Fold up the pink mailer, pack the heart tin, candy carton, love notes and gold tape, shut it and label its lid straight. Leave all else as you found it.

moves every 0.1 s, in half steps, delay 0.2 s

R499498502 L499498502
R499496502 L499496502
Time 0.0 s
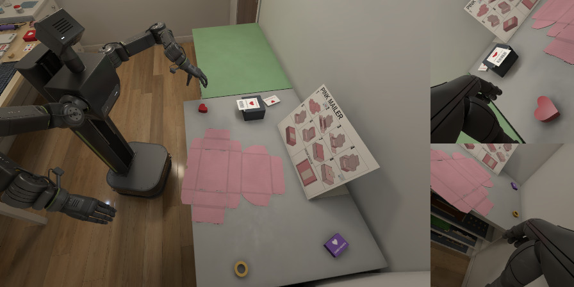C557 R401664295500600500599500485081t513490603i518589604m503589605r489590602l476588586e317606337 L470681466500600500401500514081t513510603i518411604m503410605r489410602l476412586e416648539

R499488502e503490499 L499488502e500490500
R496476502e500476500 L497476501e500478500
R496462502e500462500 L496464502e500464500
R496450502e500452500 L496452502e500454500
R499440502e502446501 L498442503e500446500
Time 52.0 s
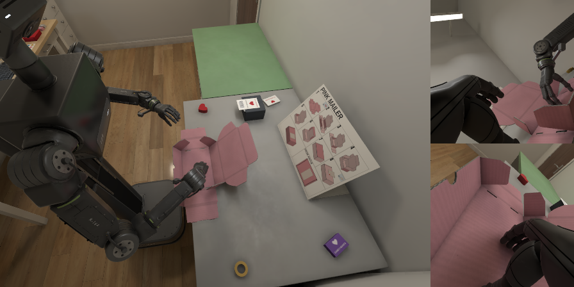C557 R475714348501600501511499599066t513499604i517577605m503579604r489579602l477578590e422670274 L442690408561564454448577538074t513504605i518417606m503417605r489416603l476418589e336656436

L512600500502500501500e534546460
L513606498
L516600500502502501500
L522588502
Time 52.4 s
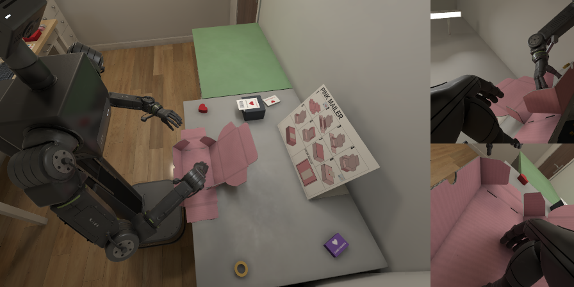C557 R475714348501600501511499599066t513499604i517577605m503579604r489579602l477578590e422670274 L444701408561564454449577538074t513504605i518417606m503417605r489416603l476418589e339661432

L535562507502504501500
L549538511502506501500
L558516512502508501500
L558506512502508501500
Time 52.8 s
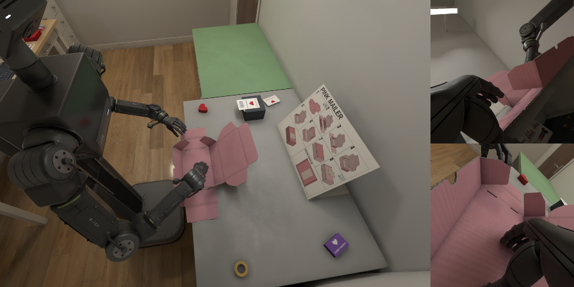C557 R475714348501600501511499599066t513499604i517577605m503579604r489579602l477578590e422670274 L448715409561564453449577539074t513504605i518417606m503417605r489416603l476418589e348668428

L543502510
L523498505
L507480500502506501500
L500458496500510500500i500499500r500501499l500499500
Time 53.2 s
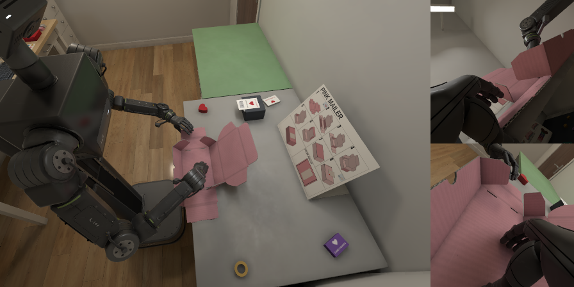C557 R475714348500600501511499599066t513499604i517577605m503579604r489579602l477578590e422670274 L456716411559564451451577542074t513504605i518417606m503417605r489416603l476418589e357671432

L499436495500514500500t500495501i500501500m500501500r500506499l500503501e488480535
L499424490499516502500t500490502i500504501m500503500r500505500e487476541
L502414480502516504500t500484501i499508501m500504500l500503501e490472548
L508410467504514505500t500484501i499508501m500504500e496468553
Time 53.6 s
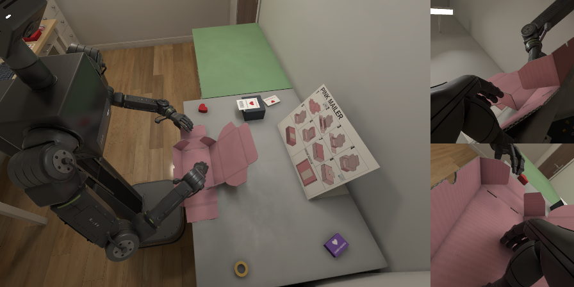C557 R475714348501600501511499599066t513499604i517577605m503579604r489579602l477578590e422670274 L456709410556565448453576545072t513503605i518418606m503418605r489420602l477419589e357669436

L514412454506510506500t501480499i499510501m500505500e503468553
L519418441506506506500t500490500i500504500m500503500
L524428430506506506500t500500499i500500499m500502500r500503500l500502501
L528438419506508506500t499512498i501499498m500505500r500506500l500505502
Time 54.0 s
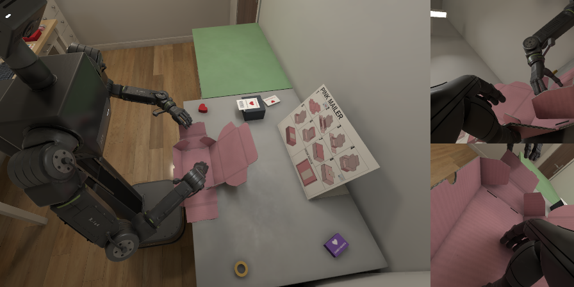C557 R475714348501600501511499599066t513499604i517577605m503578604r489579602l477578590e422670274 L457694405550568446454573550046t513484606i517428607m503423605r489422602l476421590e355664445

L530448411506510506500t500519497i501494499m500499500r500500499l501500500
L532458407505510503500t500519497i500493499m500496500r500496500l500497499e585494542
L530472408503510502500t501514498l500497499e585504521
L527482413503508502500l500498499e574516501
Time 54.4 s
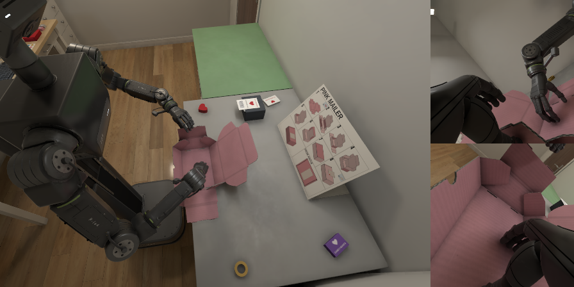C557 R475714348501600501511499599066t513499604i517577605m503578604r489579602l477578590e422670274 L461684391545572447454569555061t512499604i518425606m503425605r489425602l477423591e363660455

L518490439502506501500t501501500i500499500e551514493
L512496472t500495501i500501500r500502500l500501501
L502502524502496504500t500487503i500504501m500502500r500501500l500500501
L495508570508490507500t500483503i500506501m500503500r500502500l500501501
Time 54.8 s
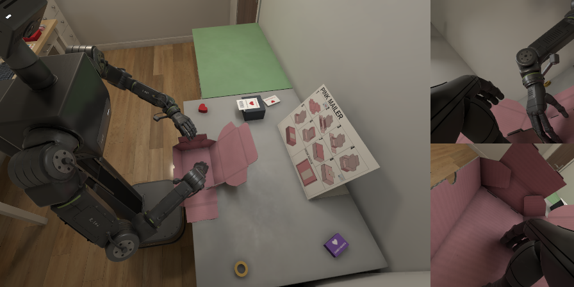C557 R475714348500600501511499599066t513499604i517577605m503578604r489579602l477578590e422670274 L464681378542573446456568559076t513509602i517421605m503421605r489421602l477420590e376661457

L492510595509486508500t501485502i500506500m500503500
L491512600513482510500t500493501i500502500r500505500l500505501
L495500581513478513500t500496500i500501500m500502500r500506500l500506501e480434553
L501482557514474515500t500496500i500502500m500503500r500506500l500505501e480458530
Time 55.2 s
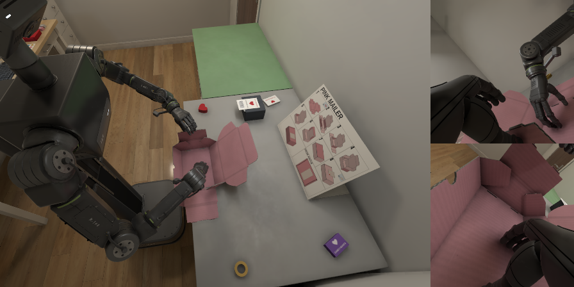C557 R475714348500600501511499599066t513499604i517577605m503578604r489579602l477578590e422670274 L463682390542577451450564558055t513494605i517428606m503424605r489423602l477422591e373656462

L507468530514470515500t500495500i500503500e467512480
L512466512516466517500t501494499i500504500m500503500r500503500l500502500e455570424
L517484487514460515500t501493499i500505500m500503500l500502500e458616365
L522502464511454513500t501490498i500508499m500506499r500503500l500503500e468632317
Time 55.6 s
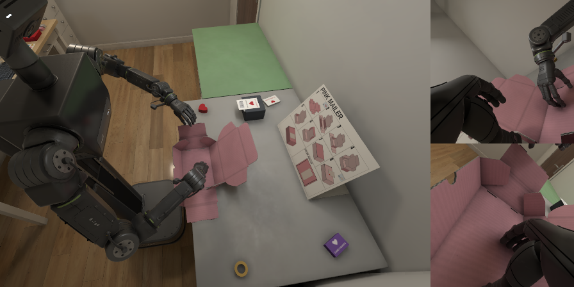C557 R475714348500600501511499599066t513499604i517577605m503578604r489579602l477578590e422670274 L463679399541583463437555555048t513489606i517430606m503427605r489429602l477428592e369649467

L525516443507452511500t499502500i500502500m500504500e480624278
L526520429507454511500t499499500i500503500m500501500r500503500l500502500e486600244
L526524427506462513500t499505500i500499500m500503500e493562194
L519520441504474512500l500501500e499522219
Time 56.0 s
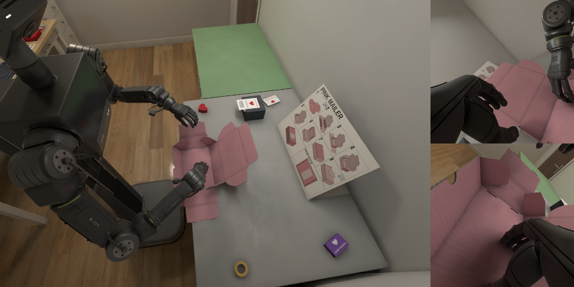C557 R475714348500600501511499599066t513499604i517577605m503578604r489579602l477578590e422670274 L466679393542588479422547540037t513484604i517435606m503432605r489432602l477431592e363669441

L510514464e502496312
Le503492410
hold
hold
